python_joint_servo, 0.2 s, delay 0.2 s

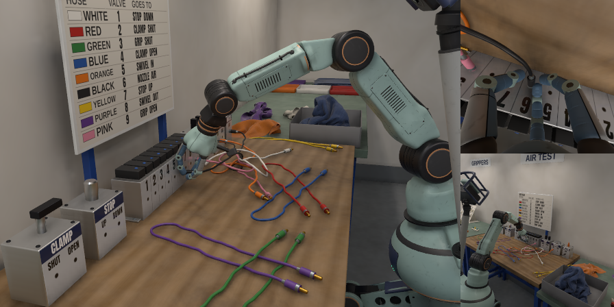R joints -22 22 81 -29 46 -37, 620 167 51, 45 -12 -89, 26 97 0, 20, tips 0 -31 146, 11 6 147, -9 5 148. Torso joints 73. Base. Camera 179 1203 461, 28 -91 -30, -96 -29 -1
arm.servo_j([-0.388, 0.375, 1.412, -0.510, 0.801, -0.648])
arm.gripper.move(0.020)
arm.move_thumb(0.000, -0.031, 0.146)
arm.move_index(0.011, 0.006, 0.147)
arm.move_middle(-0.009, 0.005, 0.148)
torso.move(0.073)
base.move(0.000, 0.000, 0.000)

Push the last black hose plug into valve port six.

arm.servo_j([-0.389, 0.371, 1.407, -0.487, 0.825, -0.668])
arm.gripper.move(0.033)
arm.move_index(0.010, 0.006, 0.147)
arm.move_middle(-0.029, 0.000, 0.149)
